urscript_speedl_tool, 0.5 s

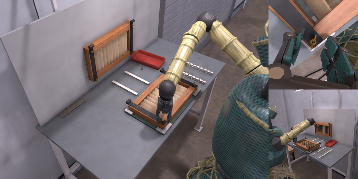R 164 1044 859, 0 100 0, 99 0 -11, 47. Base. Camera 1127, 0 69 72, 100 0 0

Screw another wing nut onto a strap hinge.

speedl(in_tool([0.000, 0.001, -0.014, 0.00, 0.00, -1.54]), a=5)
rq_move(119)
set_base([0.000, 0.000, 0.000])
